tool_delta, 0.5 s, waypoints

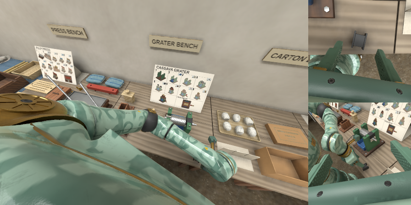R 425 306 6, -65 35 68, 73 5 68, 110. L 247 594 106, 14 95 28, 88 1 -47, 62. Base. Camera 1454, 0 79 62, 100 0 0

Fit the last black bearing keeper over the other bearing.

R500500500 L479500567499499501500 B500500500
